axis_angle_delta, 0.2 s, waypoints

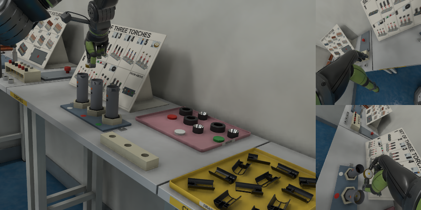R 455 -138 150, 0 0 -100, 72 70 0, 17, tips 17 24 107, 17 68 108, 6 45 63, -10 43 56, -22 42 51. L 390 217 181, 0 -1 -100, -100 0 0, 96, tips 15 12 123, 21 -106 124, 4 -106 125, -13 -107 122, -28 -104 102. Base. Camera -523 -881 422, 85 42 -31, 46 -88 7

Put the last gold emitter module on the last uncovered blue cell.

right position: -0.6 2.3 -1.4; rotation: 0.33 0.38 0.87 0.8; gripper: 0.2; thumb: 0.0 0.3 -0.1; index: 0.1 -0.6 -0.2; middle: 0.0 0.0 0.0; ring: 0.0 0.0 0.0; little: 0.1 -0.1 0.1
left position: 0.0 0.0 0.0; rotation: 0.88 -0.40 -0.23 0.1
base: 0.0 0.0 0.0
